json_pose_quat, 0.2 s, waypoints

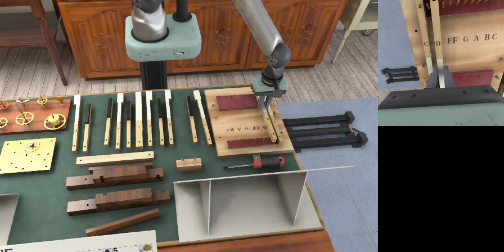R 485 390 67, 0 0 -100, 0 -100 0, 12. Base. Camera 1243 6 891, -64 9 -76, 12 99 2
{"arm": {"position": [0.485, 0.390, 0.067], "rotation": [0.001, -1.000, 0.001, 0.002], "gripper": 0.012}, "base": [0.000, 0.000, 0.000]}

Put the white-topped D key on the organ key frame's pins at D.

{"arm": {"position": [0.484, 0.390, 0.061], "gripper": 0.000}}
